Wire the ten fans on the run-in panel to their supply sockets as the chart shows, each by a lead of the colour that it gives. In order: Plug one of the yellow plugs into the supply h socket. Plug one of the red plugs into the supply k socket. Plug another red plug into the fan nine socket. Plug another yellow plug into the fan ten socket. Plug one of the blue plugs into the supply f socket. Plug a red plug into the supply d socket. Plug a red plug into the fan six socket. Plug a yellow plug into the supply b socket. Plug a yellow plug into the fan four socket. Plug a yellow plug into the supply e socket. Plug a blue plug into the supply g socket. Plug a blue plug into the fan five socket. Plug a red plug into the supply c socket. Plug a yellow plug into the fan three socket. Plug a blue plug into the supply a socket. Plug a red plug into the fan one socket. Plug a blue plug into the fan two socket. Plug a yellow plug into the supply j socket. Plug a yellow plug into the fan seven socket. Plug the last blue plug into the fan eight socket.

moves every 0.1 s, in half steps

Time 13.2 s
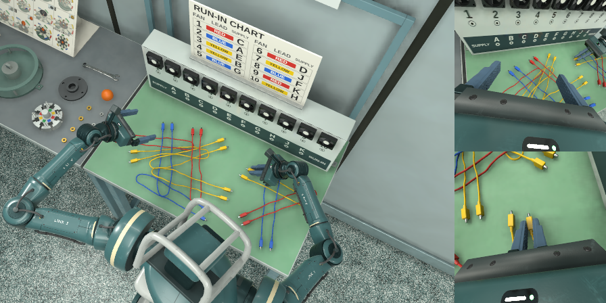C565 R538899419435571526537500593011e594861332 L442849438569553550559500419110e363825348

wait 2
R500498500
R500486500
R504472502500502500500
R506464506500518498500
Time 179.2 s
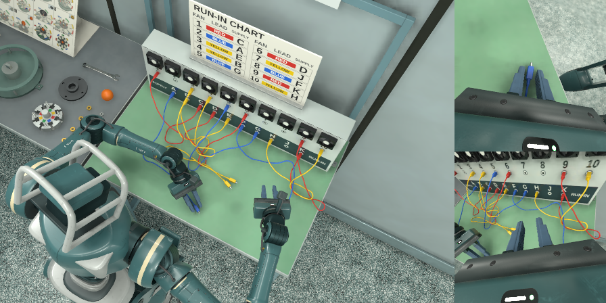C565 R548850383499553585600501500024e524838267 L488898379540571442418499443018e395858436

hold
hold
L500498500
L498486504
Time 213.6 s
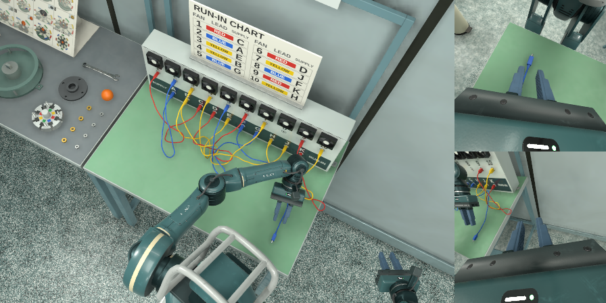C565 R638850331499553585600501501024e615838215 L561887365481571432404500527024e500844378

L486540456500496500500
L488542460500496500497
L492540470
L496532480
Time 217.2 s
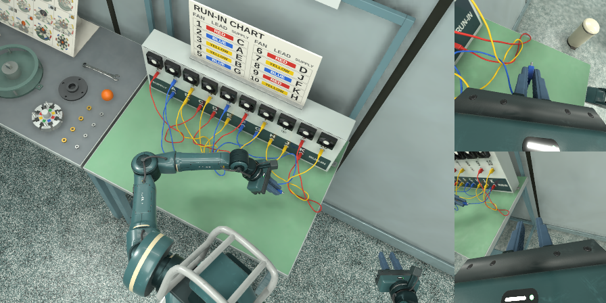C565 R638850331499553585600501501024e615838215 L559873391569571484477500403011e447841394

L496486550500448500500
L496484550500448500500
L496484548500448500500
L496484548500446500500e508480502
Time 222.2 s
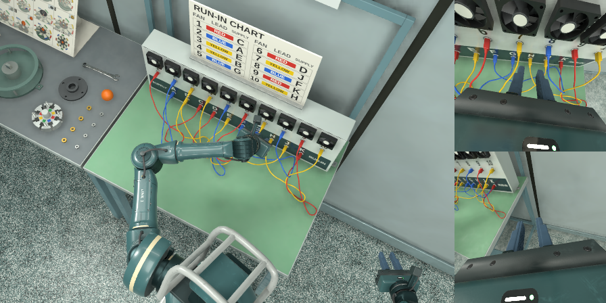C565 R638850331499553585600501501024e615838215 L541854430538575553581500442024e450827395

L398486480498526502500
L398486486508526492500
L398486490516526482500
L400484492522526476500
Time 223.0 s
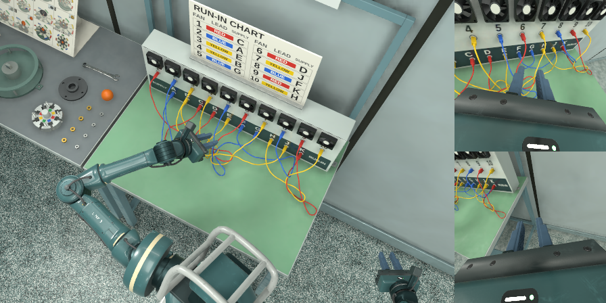C565 R638850331499553585600501501024e615838215 L498848425568553550559500420024e396831368

L394496496502502498500
L394500498
L394500500
L392502502
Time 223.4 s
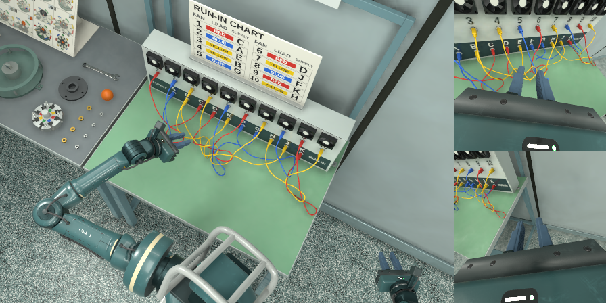C565 R638850331499553585600501501024e615838215 L475848425568553551559500420024e384828349

L402504504e474496434
L418504510
L446502510
L476504506
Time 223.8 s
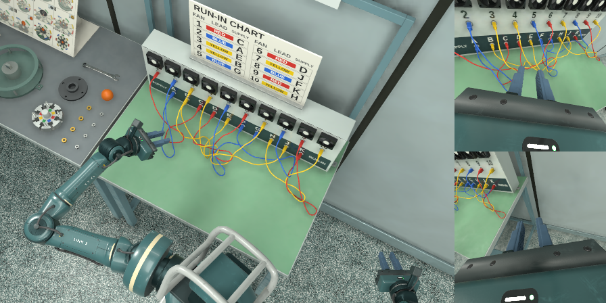C565 R638850331499553585600501501024e615838215 L460848426568553550559500419024e380827338

hold
hold
hold
hold
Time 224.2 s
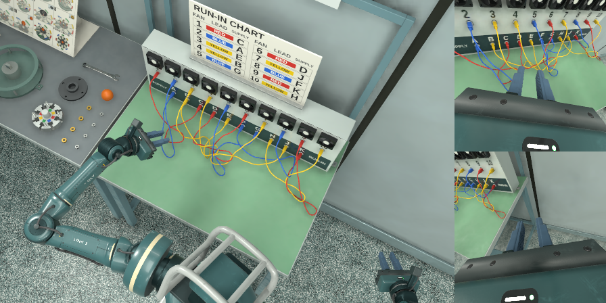C565 R638850331499553585600501501024e615838215 L460849426568553550559500419024e380827337

hold
hold
hold
hold
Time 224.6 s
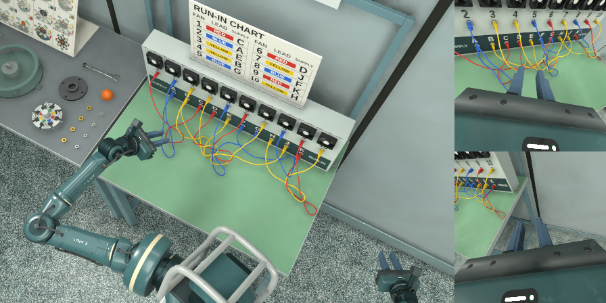C565 R638850331499553585600501501024e615838215 L460849426568553550559500419024e380827338

done
